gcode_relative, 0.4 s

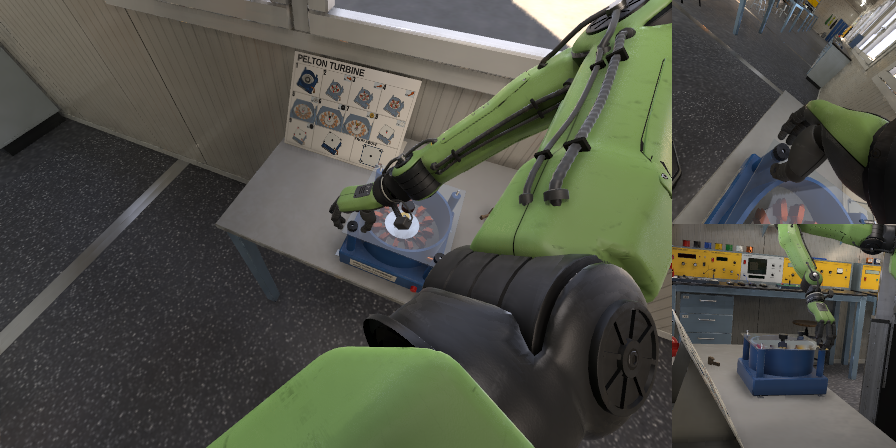R 372 -295 173, 1 -1 -100, 82 57 0, 39, tips 15 20 124, 24 74 125, 6 74 125, -10 40 66. Base. Head -37 57. Camera 106 -42 748, 43 -33 -84, -61 -80 0

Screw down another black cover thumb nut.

G91 G1 X-0.4 Y-0.8 Z1.3 A0.4 B0.3 C15.8 S39.4
